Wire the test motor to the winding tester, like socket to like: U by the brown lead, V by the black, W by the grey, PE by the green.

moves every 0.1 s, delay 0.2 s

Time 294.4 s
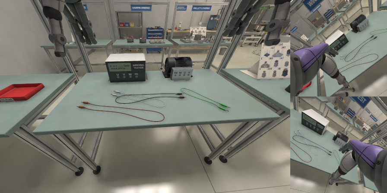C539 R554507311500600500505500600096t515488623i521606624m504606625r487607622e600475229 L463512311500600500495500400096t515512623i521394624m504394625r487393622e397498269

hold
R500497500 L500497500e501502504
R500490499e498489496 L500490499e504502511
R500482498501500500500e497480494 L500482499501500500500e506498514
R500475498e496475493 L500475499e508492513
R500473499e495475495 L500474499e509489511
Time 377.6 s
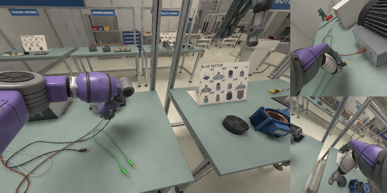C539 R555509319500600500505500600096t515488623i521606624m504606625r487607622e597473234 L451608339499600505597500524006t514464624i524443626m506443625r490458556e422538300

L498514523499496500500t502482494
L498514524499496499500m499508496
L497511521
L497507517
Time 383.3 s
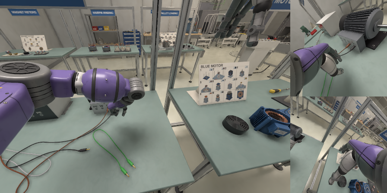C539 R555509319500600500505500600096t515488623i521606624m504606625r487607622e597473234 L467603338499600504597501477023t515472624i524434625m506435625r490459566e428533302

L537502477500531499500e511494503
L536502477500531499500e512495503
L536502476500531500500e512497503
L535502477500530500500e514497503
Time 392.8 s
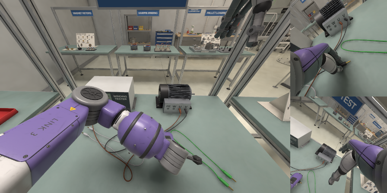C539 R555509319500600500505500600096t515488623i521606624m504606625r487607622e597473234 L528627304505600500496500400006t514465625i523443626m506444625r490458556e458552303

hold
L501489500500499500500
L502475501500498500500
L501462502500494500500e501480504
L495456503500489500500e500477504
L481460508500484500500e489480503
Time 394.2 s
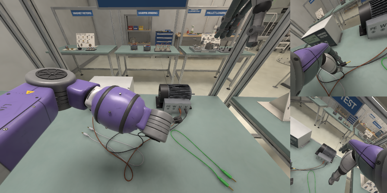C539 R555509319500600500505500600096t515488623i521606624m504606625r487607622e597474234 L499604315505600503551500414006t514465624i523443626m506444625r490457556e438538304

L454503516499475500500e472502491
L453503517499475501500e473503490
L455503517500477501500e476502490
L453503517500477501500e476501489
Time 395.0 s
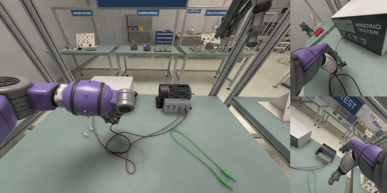C539 R555509319500600500505500600096t515488623i521606624m504606625r487607622e597473234 L458607330502600504596499471006t514465624i523443626m506444625r490457556e414539296

L459503515500486500500e486500491
L466502513500490500500
L476501508500494501500
L487500504
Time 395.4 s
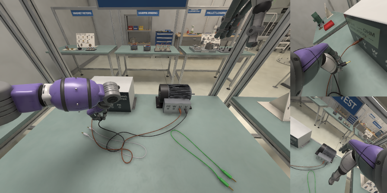C539 R555509319500600500505500600096t515488623i521606624m504606625r487607622e597473234 L438608337501600505600499498006t514465624i523443626m506444625r490457556e407539291

L495500502501499500500
L498500501
L499500501
hold
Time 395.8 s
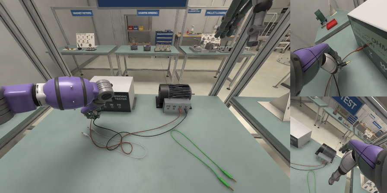C539 R555509319500600500505500600096t515488623i521606624m504606625r487607622e597473234 L431608340500600505600500504006t514465624i523443626m506444625r490457556e404539289

hold
hold
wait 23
L500506508t503483495i499509497m500507498
L501512517501499500500t503482494i499510497m500507497r500499500
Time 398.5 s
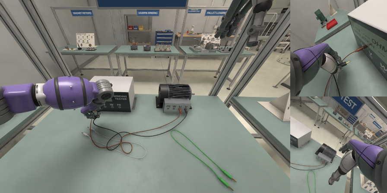C539 R555509319500600500505500600096t515488623i521606624m504606625r487607622e597473234 L431608340500600505600500504006t514465624i523443626m506444625r490457556e404539289

L502515521502499500500i498510496
L502515523502499500500t503481493i498511496m500508496
L501511521
L501507517501500500500
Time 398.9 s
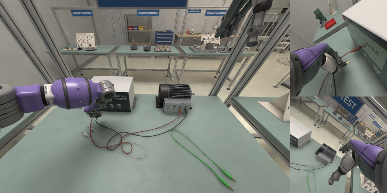C539 R555509319500600500505500600096t515488623i521606624m504606625r487607622e597473234 L431613346500600507600500505006t514464625i524443626m506444625r490457556e408542292

L501503510
L500501503
Le500496500
hold
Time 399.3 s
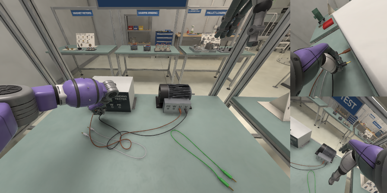C539 R555509319500600500505500600096t515488623i521606624m504606625r487607622e597473234 L431616353500600508600500506005t514464625i525444626m507444625r490457556e414544295

hold
L500501500
hold
L500500503499499500500
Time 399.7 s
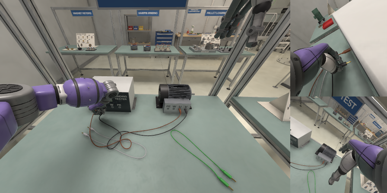C539 R555509320500600500505500600096t515488623i521606624m504606625r487607622e597473234 L431616353500600508600500506005t514464625i525444626m507444625r490457556e414544295

L500500507497497501500
L501500508497497501500
L502499508
L501499506
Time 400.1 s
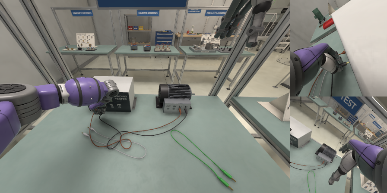C539 R555509320500600500505500600096t515488623i521606624m504606625r487607622e597473234 L431616355499600506600500508005t514464625i525444626m507444625r490457556e416544296

L500500505
L500500505
L500500505
L500500504
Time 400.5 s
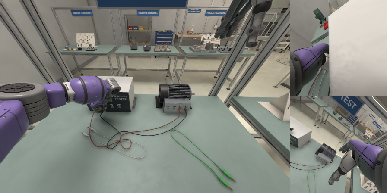C539 R555509320500600500505500600096t515488623i521606624m504606625r487607622e597473234 L432616358499600504600501509005t514464625i525444626m507444625r490457556e420545298

L500500505
hold
hold
hold
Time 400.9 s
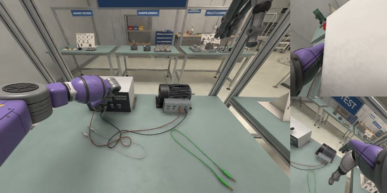C539 R555509320500600500505500600096t515488623i521606624m504606625r487607622e597473234 L431616359499600504600501509005t514464625i525444626m507444625r490457556e421545298

hold
L501499505t504478492i497512496m499510496
L502499507t504477491m499510495
L503500507i496512495m498511495
L503500507t504477491i496513495
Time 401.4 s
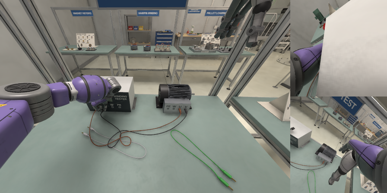C539 R555509320500600500505500600096t515488623i521606624m504606625r487607622e597473234 L432616360499600505600501509005t514464625i525444626m507444625r490457556e422545299

L502500508
L503500508
L503500509
L503500509
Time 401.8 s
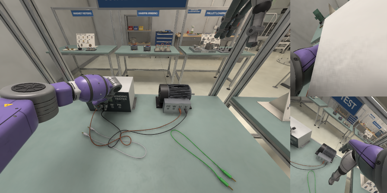C539 R555509320500600500505500600096t515488623i521606624m504606625r487607622e597474234 L432616362499600504600501510005t511463624i524444626m505444626r490457556e424546300

hold
hold
hold
L502500502
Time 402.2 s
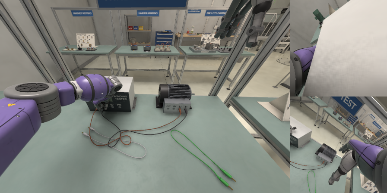C539 R555509320500600500505500600096t515488623i521606624m504606625r487607622e597474234 L432616363499600504600501510004t511463624i524443626m505444626r490457556e426546300

L500500499
L500501497
L499501496
hold
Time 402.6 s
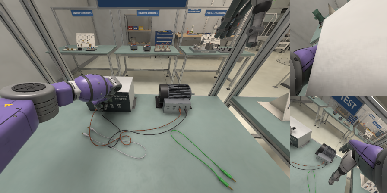C539 R555509320500600500505500600096t515488623i521606624m504606625r487607622e597473234 L432616363499600505600501509004t512463624i524443626m505444625r490457556e424545299

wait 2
Rr500499500
Ri501500500m501500500r500480501
Ri502500500m502500500r501448487 Lt504479492i497512495m500509495
Rr502437457 Lt503485495i498509497m501507497r500501501
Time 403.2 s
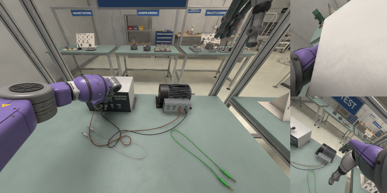C539 R555509320500600500505500600096t515488623i521606624m504606625r487606622e597473234 L432616362499600505600500509004t513463624i524444626m505444625r490457556e423545299

Ri502500500r502457447 Lt503491498i499506498m501504499r500501502
Rr502485460 Lr500502503
Rr501498486 Lr500501504
Rr500500494 Li498507498m499505498
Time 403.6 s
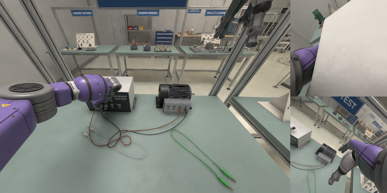C539 R555509320500600500505500600096t515488623i523605624m506606625r489540576e597473234 L432616362499600505600501509006t514464625i524444626m507444626r490458557e423545299

R499501500t500503501i500494501m500497500r500500497
R492506500t500508501i500489501m500492500e501502505 L500500498t501494498i499503499m500501499r500501502
R487511501t500512501i500486501m500488500e501503510 L500499498t501502499i500495499m500495499r500501504
R491508501t500511501i500488500m500488500e501502507 L499498499t501507499i501488500m500490499r500501505
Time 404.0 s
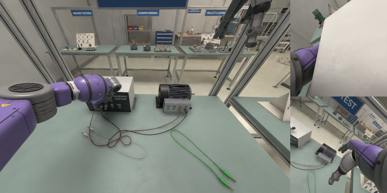C539 R554510320500600500505500600096t515489623i524602625m506605625r490540567e597473234 L432616362499600505600501509006t514465625i524444626m506444626r490458560e423545299

R497502500t500511500i500489500m500488500e500501502 L499496499t500508500i500491499m500490500
Rt500512500i500489500m500488500 L500490496i499494499m500494500
Rt500511500i500489500m501488500 L500484492501502500500t500503500i499500499r500500501
Rt500511500i500489500m501488500 L499478483502509500500e472482488
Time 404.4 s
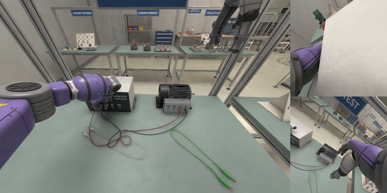C539 R551512320500600500505500600069t515503625i524586626m506590625r490540566e597474236 L432614361499600505600501509021t515471624i525434626m506435625r490460565e423545299

Rt500510500i500488500m500488500 L498477474504517499500e460479480
Rt500510500i500489500m500488500 L500475471505523499500
Rt500510500i500494500m500490500 L501474470506527499500
Rt500510500i500496500m500495500 L502473473506530497500
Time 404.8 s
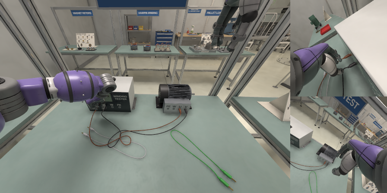C539 R551512320500600500505500600041t515517625i524571626m506574625r490540566e597474236 L431605353501600510600500491023t515473624i524434625m506434625r490460566e411538294

Rt500504500m500497500 L503474475506530496500
Rm500499500 L503474477506530496500
Rt500504499i500497499m500496499r500500499 L503474478506531496500
Rt500502500i500500499m500499500 L503474478505531495500
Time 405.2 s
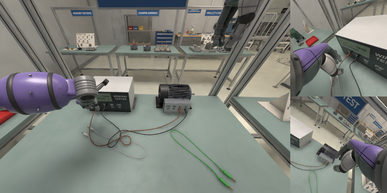C539 R551512320500600500505500600025t515526625i524566626m506567625r490540566e597474237 L433593341511598518586500448023t515473624i524435625m506434625r490460566e392533278

L503472478504530494500
Ri500502500 L503472478503528493500
Rr500500501 L503471478503526493500
L503475481502519495500
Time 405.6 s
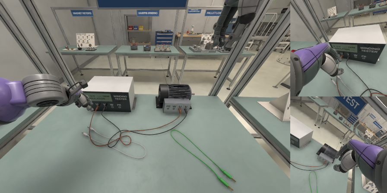C539 R551512320500600500505500600022t515528625i524565625m506565625r490540565e597474237 L435581332526595516553500415023t515473624i524435625m506434625r490460566e379532256

L503480485501513497500
L502489492500507498500
hold
hold
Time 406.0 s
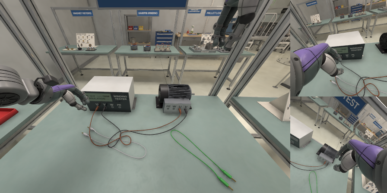C539 R551512320500600500505500600023t515528625i524566625m506565625r490540566e597474237 L436571324535593511530501405023t515473624i524435625m506434625r490460566e375533240

hold
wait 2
L499501500
hold
hold
